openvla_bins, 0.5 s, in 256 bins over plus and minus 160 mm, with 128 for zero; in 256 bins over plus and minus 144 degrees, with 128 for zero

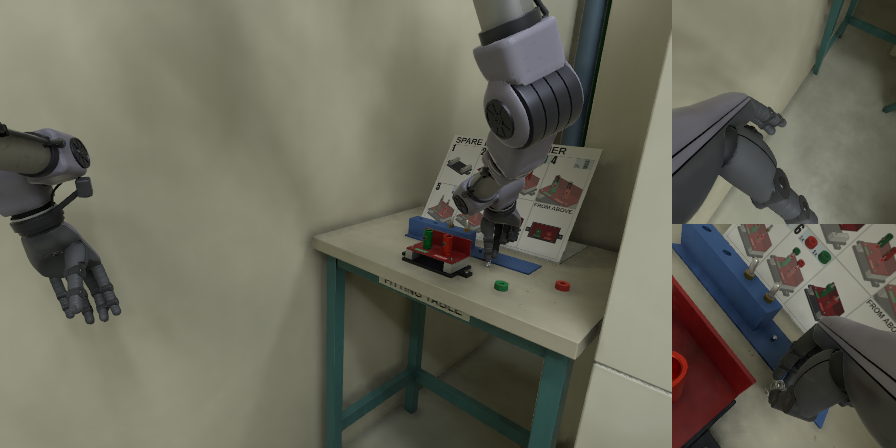R 360 70 985, -1 95 30, 47 -26 84, 10, tips 15 33 124, 21 59 125, 5 58 125, -11 40 66, -27 38 59. L -366 128 635, 39 90 -20, 13 -27 -96, 96, tips 15 12 123, 26 -105 124, 5 -106 125, -16 -106 122, -40 -102 103. Base. Camera 1253, 1 -95 -30

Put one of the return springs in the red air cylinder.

128 128 128 128 128 128 0 128 133 127 128 125 127 128 125 127 128 128 127 128 128 127 128 128 128 128 128 128 255 128 128 128 128 128 128 128 128 128 128 128 128 128 128 128 128 128 128
